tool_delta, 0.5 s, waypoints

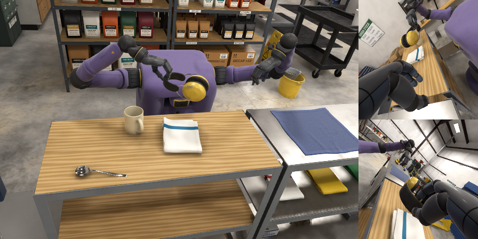R -19 540 1043, 39 91 -13, 88 -40 -25, 4, tips 17 33 103, 26 53 108, 7 53 108. L 420 562 1130, 0 100 0, 84 0 54, 32, tips 17 -16 106, 26 -64 107, 7 -64 107. Camera 1743, 5 59 81, 100 -8 0

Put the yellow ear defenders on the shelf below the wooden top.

R487329407496506503496t503524488i500469478m500479487 L500500500500500500499t500500500i500500500m500500500
